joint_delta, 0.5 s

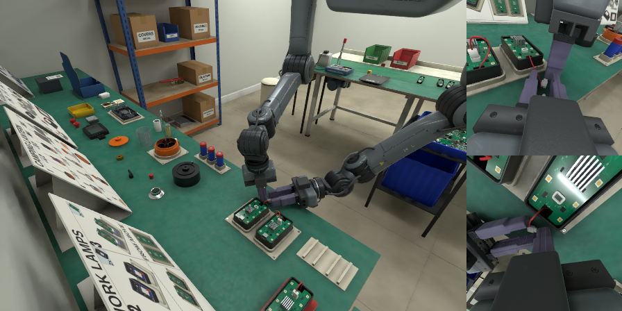R joints 0 -7 -12 75 -12 -83 -25, 367 -66 14, -15 12 -98, 75 -63 -19, 0. L joints -6 7 -52 57 18 29 12, 352 -34 18, 79 -58 -20, -59 -81 0, 26. Torso joints 622. Base. Camera 825 291 575, -56 -60 -57, -73 68 0

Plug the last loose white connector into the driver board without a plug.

L500500500500500500500480 B500500500
